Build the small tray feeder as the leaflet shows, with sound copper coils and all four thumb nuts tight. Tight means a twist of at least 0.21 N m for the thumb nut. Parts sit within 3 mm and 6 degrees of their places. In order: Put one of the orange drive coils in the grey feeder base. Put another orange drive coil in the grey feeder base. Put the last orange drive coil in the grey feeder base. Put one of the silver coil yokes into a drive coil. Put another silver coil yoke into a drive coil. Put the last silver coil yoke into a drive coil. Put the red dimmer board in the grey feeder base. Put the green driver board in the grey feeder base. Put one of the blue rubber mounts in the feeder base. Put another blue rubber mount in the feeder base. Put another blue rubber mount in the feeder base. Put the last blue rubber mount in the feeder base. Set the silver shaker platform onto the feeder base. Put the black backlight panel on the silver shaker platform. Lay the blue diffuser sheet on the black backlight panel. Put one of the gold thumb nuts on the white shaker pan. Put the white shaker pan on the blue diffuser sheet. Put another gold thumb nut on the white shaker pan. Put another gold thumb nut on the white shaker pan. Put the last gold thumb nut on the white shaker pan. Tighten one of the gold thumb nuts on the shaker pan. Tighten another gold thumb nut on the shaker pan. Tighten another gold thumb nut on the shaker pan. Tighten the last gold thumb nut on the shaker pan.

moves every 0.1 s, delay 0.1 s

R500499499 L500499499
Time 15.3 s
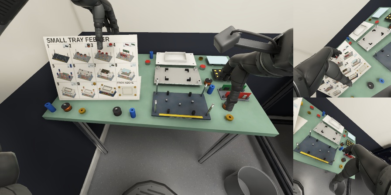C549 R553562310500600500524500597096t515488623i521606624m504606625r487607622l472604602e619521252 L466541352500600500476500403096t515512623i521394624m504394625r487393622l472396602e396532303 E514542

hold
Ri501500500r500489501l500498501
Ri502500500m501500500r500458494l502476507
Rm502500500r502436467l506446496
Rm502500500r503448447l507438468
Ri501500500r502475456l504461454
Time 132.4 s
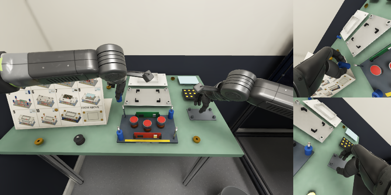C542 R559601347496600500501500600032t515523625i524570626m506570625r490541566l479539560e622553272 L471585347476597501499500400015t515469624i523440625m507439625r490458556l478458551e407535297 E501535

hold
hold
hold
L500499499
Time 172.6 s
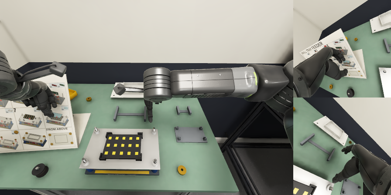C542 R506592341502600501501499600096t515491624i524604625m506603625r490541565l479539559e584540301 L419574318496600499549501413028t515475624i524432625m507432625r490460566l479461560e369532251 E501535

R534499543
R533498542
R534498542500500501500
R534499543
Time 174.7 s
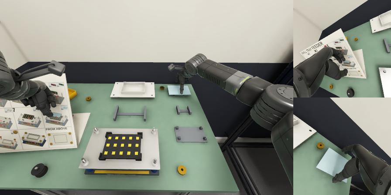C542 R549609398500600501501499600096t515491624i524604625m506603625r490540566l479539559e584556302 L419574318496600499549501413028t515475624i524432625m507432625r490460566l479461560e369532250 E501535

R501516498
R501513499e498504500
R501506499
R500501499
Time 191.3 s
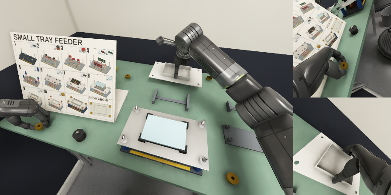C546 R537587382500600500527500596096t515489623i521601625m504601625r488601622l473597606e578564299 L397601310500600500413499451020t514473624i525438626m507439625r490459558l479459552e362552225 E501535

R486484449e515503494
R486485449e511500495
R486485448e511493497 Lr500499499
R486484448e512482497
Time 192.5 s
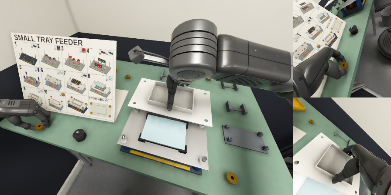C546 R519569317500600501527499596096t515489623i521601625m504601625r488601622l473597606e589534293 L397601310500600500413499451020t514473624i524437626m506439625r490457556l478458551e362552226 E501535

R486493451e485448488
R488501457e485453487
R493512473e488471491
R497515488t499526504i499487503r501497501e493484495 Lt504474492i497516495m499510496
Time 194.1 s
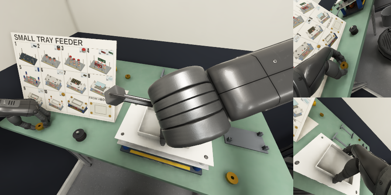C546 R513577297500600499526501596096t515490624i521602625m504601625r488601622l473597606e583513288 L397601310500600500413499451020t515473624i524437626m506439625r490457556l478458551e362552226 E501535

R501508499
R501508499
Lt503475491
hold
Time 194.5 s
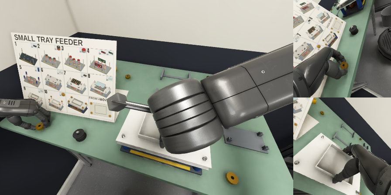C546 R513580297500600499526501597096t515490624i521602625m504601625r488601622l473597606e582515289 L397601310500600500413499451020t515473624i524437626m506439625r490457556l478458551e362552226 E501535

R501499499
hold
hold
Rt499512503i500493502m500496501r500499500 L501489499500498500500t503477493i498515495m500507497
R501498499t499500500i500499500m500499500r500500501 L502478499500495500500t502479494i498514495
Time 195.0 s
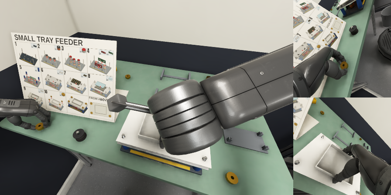C546 R513580297500600499526501597096t515490624i521602625m504601625r488601622l473597606e582515289 L397601310500600500413499451020t514473624i524437626m506439625r490457556l478458551e362552226 E501535

Rt500499500i500501500m500501500r500501500l500501500 L506465500501490500500t502481495i498513496m500506498
R501498499t500499500i500501500m500502500r500502500 L513459500500486500500t503482495
Rt500499500i500502500m500503500r500503500l500501499 L527461501500483500500i498512496m499506498
R501496499t500499500i500502500m500503500r500503500l500503499 L541471503500481500500t504483495
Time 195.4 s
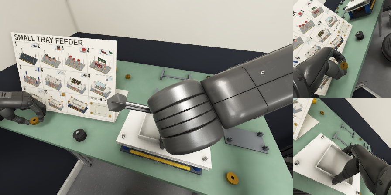C546 R513580297500600499526501597096t515487623i521604625m504603625r488602622l472598606e583515289 L400589311500600500420500440020t513473624i525438626m506439626r490457556l478458551e362551224 E501535

R502485501t500495498i500506497m500507498r500507498l500506496 L550481504500481500500i497511496
R506473504t501496498l499509495 L553487504500481500500m500505498
R517473516l499510494 L554490504500481500500t503484496e504503535
R529480529t501501499i500501499r500502499 L556491504500480500500e508501544
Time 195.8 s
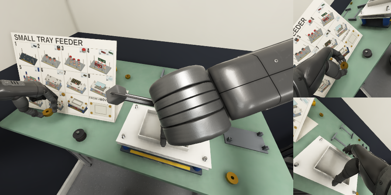C546 R515573299500600499526501597096t515482621i521610622m504610624r488610620l473602604e588513285 L421580313499600500442499419020t514473624i524437626m506439626r490457556l478458551e363553236 E501535

R537491538t500501500 L556491504500480500500
R539497541 L555492504500480500500
R539499541l499504497 L554492504500480499500
R540500541e529516485 L554491504501480499500
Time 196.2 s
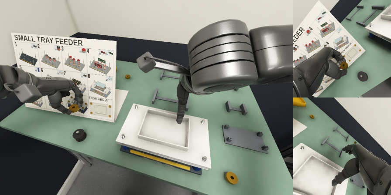C546 R529569315500600498526502597096t515484621i521610621m504610624r488611620l472606601e603520279 L443577315499600499467499406020t514473624i524437626m506439626r490457556l478458551e371553260 E501535

R540500540e524514486 L554491503500481500500
R540500540e520514488 L555491503500481500500
R539500541e516514491 L556491503500480500500e558474555
R539501541501501500500e512513493 L554492504500481500500e560461542
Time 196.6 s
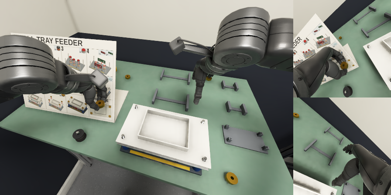C546 R545570332500600498526502597096t515483621i521610621m504610624r488611620l472607601e611526274 L465574317500600500494499400020t514473624i524437626m506439626r490457556l478458551e391546285 E501535

R539499541e509511495 L551493503500482500500e559452529
R538500539e506510498 L546498502500483500500e554455519
R537499540502500500500e503508501 L534504502501487500500e542467511
R537500541e500508504 L520509501501491499500e527481505
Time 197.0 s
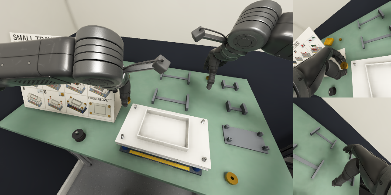C546 R561570349500600499527501596096t515483621i521610621m504610624r488611620l472607601e613530273 L486573318499600499519500402020t514473624i524437626m506439626r490457556l478458551e413528294 E501535

R536502541e497508507 L508508500500495499500e512492502
R534507540e494510510
R528519533e495513510
R521532524e497515508
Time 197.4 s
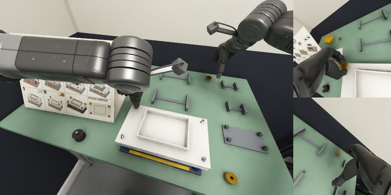C546 R577573367500600499527501596096t515483621i521610621m504610624r488611620l472607600e612534276 L489576319500600500525500403020t514473624i524437626m506439626r490457556l478458551e416526295 E501535

R511537513501501500500
R502531504
R498519499
hold
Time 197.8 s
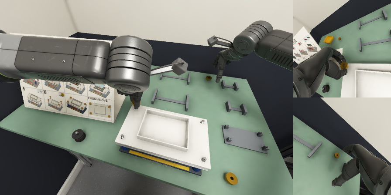C546 R581587371500600499527501596096t515483621i521610621m504610624r488611620l472607600e612539277 L489576319500600500525500403020t514473624i524437626m506439626r490457556l478458551e416526294 E501535

hold
hold
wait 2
R497498499 L498499499
hold
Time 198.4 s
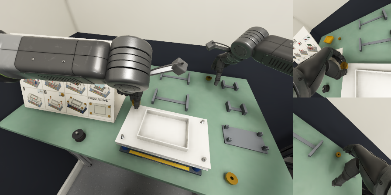C546 R581588372500600500527500596096t515483621i521610621m504610624r488611620l472607600e612539278 L489576319500600500525500403020t514473624i524437626m506439626r490457556l478458551e416526294 E501535

L498499499
hold
hold
Ri500500501
Rt500501501i501499501r500493501
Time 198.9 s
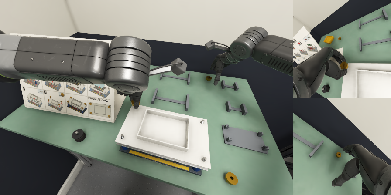C546 R581588372500600500527500596096t515483621i521610622m504610624r488611620l472607600e612539278 L489576319500600500525500403020t514473624i524437626m506439626r490457556l478458551e416526294 E501535

Rt500503502i502497502m501498501r500467500l501483506
Rt500504502i502496502m502497501r501436477l505449500
Ri502497502m502496502r502439452l507434476 Lt501484496
Rr502466452l505453456
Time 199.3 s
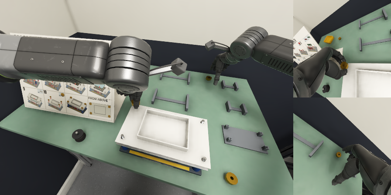C546 R581588372500600500527500596096t515486622i523607624m506608625r489548599l476557601e612539278 L489576319500600500525500403020t514473624i524437626m506439626r490457556l478458551e416526294 E501535

Rr501491471l502482460
Rr501499492l500497482
Rr500500498l501500494
Rt500503501i500499500r500500496l501500497
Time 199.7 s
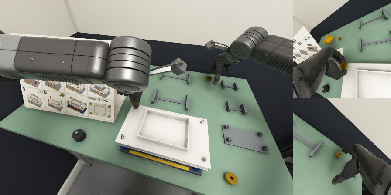C546 R581588372500600500527500596096t515487623i524604625m506606626r490540570l478538562e612539278 L489576319500600500525500403020t513473624i524438626m506439626r490457556l478458551e416526294 E501535

R500499501t500511502i500494501m500494500 L498499499501500499500
R501500505t500517501i500489500m500488499 L497501498502500498500
R501500507 L497503498502500498500
R500500507t500510500i500496498m500489500 L498504499
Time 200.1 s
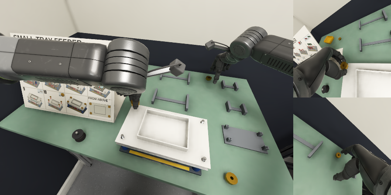C546 R581588373500600500527500596080t515501625i523594627m506598625r490540567l479539560e612540278 L489576318501600501525501403020t513473624i524438626m506439626r490457556l478458551e415527294 E501535

R501499507t500510500i500494499m500488500 L498505499501500500500t504484496
R502500508t500514500i500489500m500487500 L499507499
R502500508t500512500i500488500m500488500 L499506499
R502501509t500503500i500488500m500489500
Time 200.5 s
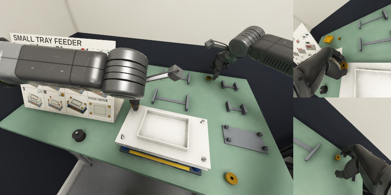C546 R582589377500600500527500596055t515514624i523584625m506583625r490540567l479539559e610540280 L488579319501600502525502403020t514474624i524438626m506439625r490457556l478458551e414528295 E501535

R502502510t500502500i500495500m500495500
R502502510t500502500i500495500m500496500
R502502511i500499500m500499500r500500499
R503501511t500508499i500496500m500496500r500500497l500500498
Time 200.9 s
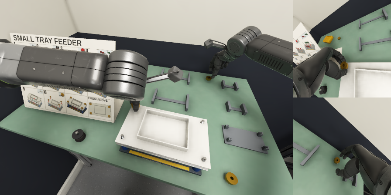C546 R583590382500600500527500596042t515518624i523575625m506575625r490540567l479539559e606542284 L488580319501600502525502403020t514474624i524437626m506439625r490457556l478458551e414529295 E501535

R502503508t500501500i500499500m500499500r500500499l500500501
R500504505t500506499i500496499m500497499r500501499l500500499
R500505503t500497500i500501500m500501500r500500501l500500501
R500505502i500501500r500500501
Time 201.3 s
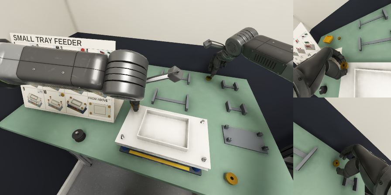C546 R584592385500600500527500596034t515523624i523572625m506572624r490540565l479539559e604543286 L488580319501600502525502403020t514474624i524437626m506439625r490457556l478458551e414529295 E501535

R500505502
R500505502
R500503501
hold
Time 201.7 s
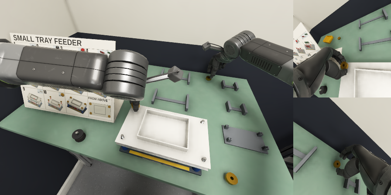C546 R585595386500600500527500596039t515520624i523574625m506574625r490540566l478539559e603544286 L488580319501600502525502403020t514474624i524437626m506439625r490457556l478458551e414529295 E501535

hold
R499498499
hold
R499500499t500503500i500497500m500497500e498498501 Lt501489498i499508498m500503499
R499509499t500504500i500496500m500496500e499502500 Lt500497500i500502500m500501500
R499515498t500504500i500496500m500496500e500506500 L499498499t500501500i500499500m500499500
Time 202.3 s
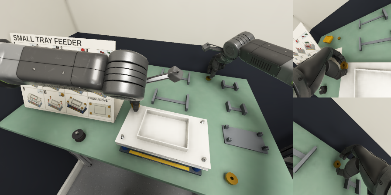C546 R585596386500600500527500596037t515521624i523573625m506573625r490540566l478539559e603544287 L488579319501600502525502403021t514474624i524437626m506439625r490457556l478458551e414529295 E501535

R500515498t500504500i500496500m500496500 L499498499t500501500i499499500m500499500
R500508499i500496500m500496500 L498495499t500502499i499498499m500498499
R499503499t500503500i500496500m500496500 L495485499t500502500i500498500m500497500
Rt500503500i500496500m500496500 L488475499t500506500i500492500m500492500r500501502l500501501
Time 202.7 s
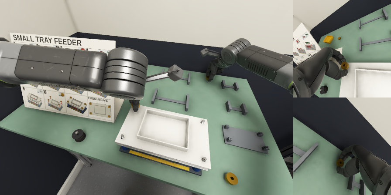C546 R585601386500600500527500596027t515525624i523567625m506567625r490540566l478539559e603546287 L488577318502600502525502403026t514476624i524435626m506436625r490457556l478458551e414527294 E501535

Rt500503500i500496500m500496500 L471474499t501505500i500493499m500492500r500502504l500502503
Rt500498500i501500500m500496500 L456480499t501501500l501503504e457498477
Rt500503499i500499499m500499499 L447486500r500501506l501501505e451504472
Rt501510498i499497499m500498499r500501498l501500498 L447492499e453509470
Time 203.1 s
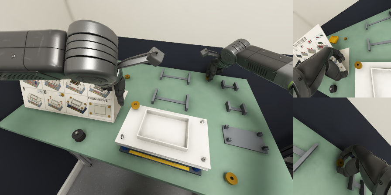C546 R585601386500600500527500596026t515524624i524566625m506564625r490540566l478539559e603547287 L475569319502600502525502403037t515480624i524428625m506429625r490459560l478461554e404526288 E501535

Rt501514497i499495499m500497498r500500497 L456501499r500500504l500500503e461513474
R500499499t500509498i499496499l501500497 L468508500e473512480
Rt500508498i499494499m500495498r500500497 L484507500r500500502l500500502
Rt500508498r500500497l501500497 L495502499i500501500r500500502
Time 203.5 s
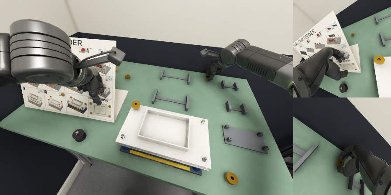C546 R585601386500600500527500596023t515527624i523565625m506565625r490540563l479539557e603546287 L459570319502600502525502403036t515479624i524428625m506429625r490459564l478461558e387530276 E501535

Rt501509498r500500497
Rr500500497l500500498 L500499499
Rt501510498r500500497l500500498
Rl500500498
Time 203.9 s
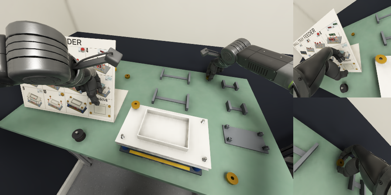C546 R585601386500600500527500596023t515527624i523565625m506565625r490540559l479539554e603546287 L458570319502600502525502403035t515479624i524429625m506429625r490459566l478460559e386530276 E501535

Rr500501498l500501498
R501499499t500511497m500495498
Rr500501499
Ri500494498r500501499l500501499
Rt501511497m500494498
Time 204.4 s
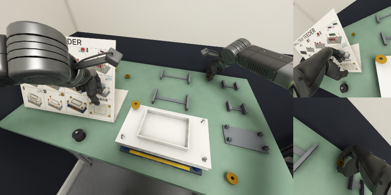C546 R585601386500600500527500596023t515527624i523565625m506565625r490541557l479540552e603546287 L458570319502600502525502403035t515479624i524429625m506429625r490459566l478460559e386530276 E501535

hold
Rt501512497r499501499l500501499
R499493498500498500500t501513497
R499483498500495500500r499501499
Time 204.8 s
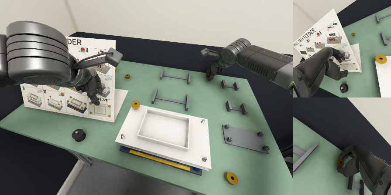C546 R585601386500600500527500596022t515527624i524564625m506565625r490541557l478541551e603546287 L458570319502600502525502403035t515479624i524429625m506429625r490459566l478460559e386530276 E501535

R497472494501489500500r500501499
R493464486501482500500
R488466475500477500500e519488481
R482473464500474500500
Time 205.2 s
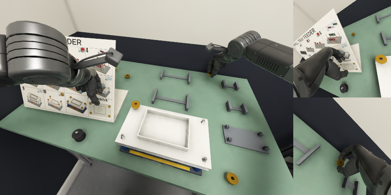C546 R583590382500600501508499600022t515527624i524564625m506565625r490543556l478542550e609542281 L458570318502600502525502403035t515479624i524429625m506429625r490459566l478460559e386530276 E501535

R478482456500473500500
R477487453499473500500
R476489453499473500500
R475489452499472500500e517501478
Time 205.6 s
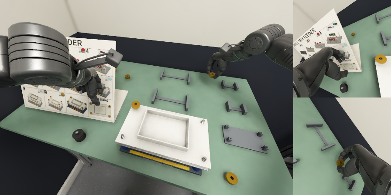C546 R575583365501600501471500596022t515527624i524564625m506565625r490543556l478542550e619543271 L458571319502600502525502403035t515479624i524429625m506429625r490459566l478460559e386531277 E501535

R475490451499472501500e515501479
R476489452499473501500e512501482
R476490452499473500500
R475490452499472500500
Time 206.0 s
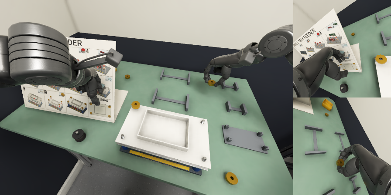C546 R565579346500600501436499577022t515527624i524564625m506565625r490543556l478542550e625543263 L458571319502600502525502403035t515479624i524429625m506429625r490459566l478460559e386531277 E501535

R475490452499473500500
R475490452499473501500
R475490452499472501500
R476490452499472500500t502513497i498494498e501498498
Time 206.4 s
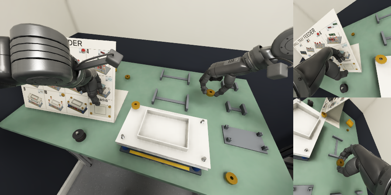C546 R555575326500600501412500547022t515527624i524564625m506565625r490543556l478542550e627545259 L458571319502600502525502403035t515479624i524429625m506429625r490459566l478460559e386531277 E501535

R477492454499474500500e500496499
R477494456498475500500
R481500465499480500500
R487508475499485500500
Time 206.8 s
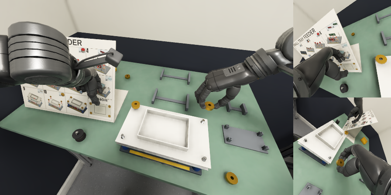C546 R547572310500600501401500516022t516528624i523565625m506565625r490543556l478542550e627543259 L458570319502600502525502403035t515479624i524429625m506429625r490459566l478460559e386530277 E501535

R493509487499491500500
hold
R499500498
hold
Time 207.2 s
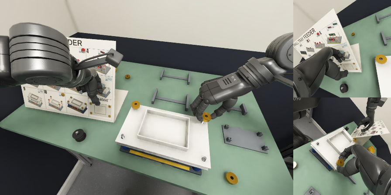C546 R544575303500600500400500501022t516528624i523565625m506565625r490543556l478542550e627544260 L458571319502600502525502403035t515479624i524429625m506429625r490459566l478460559e386531277 E501535

hold
R500501500498501502500
R500503501496501502500
R500504500
R499505499499500501500
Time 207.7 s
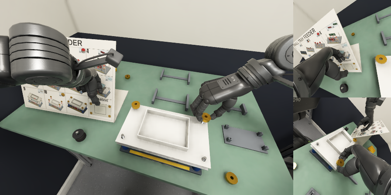C546 R544576303498600497400498502022t516528624i523565625m506565625r490543556l478542550e627545260 L458571319502600502525502403035t515479624i524429625m506429625r490459566l478460559e386531277 E501535

R500506499
R500507499
R500505499
hold
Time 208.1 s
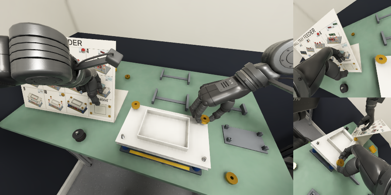C546 R544580304497600496400498502022t516528624i523565625m506565625r490543556l478542550e627547259 L458571319502600502525502403035t515479624i524429625m506429625r490459566l478460559e386531277 E501535

hold
R499499498t500509498i500495499m499495499
R499498498t500503500i500498500m500498500
Rt500499500i500501500m500501500
R500496498500499500500i500502500
